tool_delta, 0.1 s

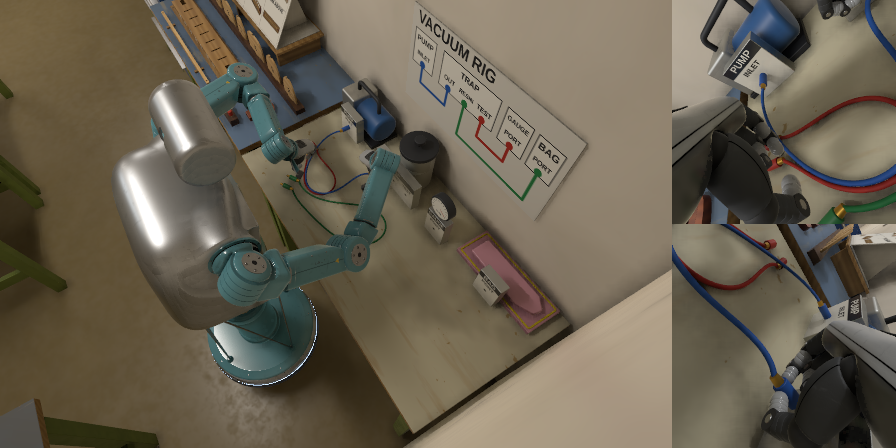R 56 1144 841, 22 97 13, -51 0 86, 4, tips 18 33 106, 18 59 107, 6 45 64. L -176 1115 870, -15 98 12, -61 0 -79, 14, tips 17 -26 107, 17 -68 108, 6 -43 74. Base. Camera 1179, -5 87 49, 100 6 0

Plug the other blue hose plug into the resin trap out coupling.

R499500500500500500496t500501499i501495498m500500500 L500500500500500500499t500500500i500500500
